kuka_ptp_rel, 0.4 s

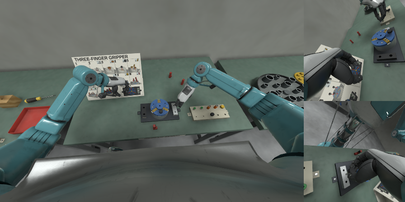R joints 47 41 -57 88 90 -87 -95, 396 -207 121, 10 -3 -99, -63 78 -9, 14, tips 15 33 124, 24 63 125, 6 61 125. L joints 31 29 -31 104 49 -75 -12, 466 139 171, 0 0 -100, -65 76 0, 30, tips 15 -24 124, 24 -70 125, 6 -69 125. Torso joints 458. Base. Camera 96 -5 650, 53 -4 -85, -8 -100 0

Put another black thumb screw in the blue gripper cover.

R: PTP_REL {A1 6.37, A2 -8.95, A3 -4.70, A4 -5.60, A5 -2.59, A6 -8.14, A7 -8.14}
R: GRIP(0.0)
